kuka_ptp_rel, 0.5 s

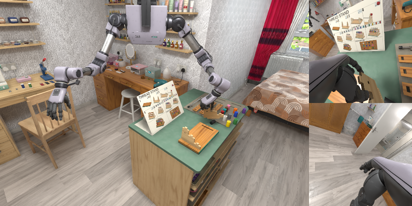R joints 21 22 82 23 -67 -3, 592 -425 1009, 0 0 -100, 100 0 0, 96, tips 15 -12 123, 26 105 124, 5 106 125, -16 106 122, -40 102 103. L joints -8 42 92 67 -88 -87, 303 464 896, -11 21 -97, -1 98 21, 29, tips 14 -15 124, 23 -73 126, 5 -45 63, -12 -43 56, -28 -40 51. Torso joints 783. Base. Camera 1326 117 1510, -87 -4 -49, -5 100 2

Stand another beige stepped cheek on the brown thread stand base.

R: PTP_REL {A1 -0.05, A2 0.00, A3 0.05, A4 0.00, A5 -0.01, A6 0.02}
L: PTP_REL {A1 5.87, A2 -2.94, A3 -4.76, A4 2.23, A5 -8.99, A6 -20.81}
L: GRIP(13.6)
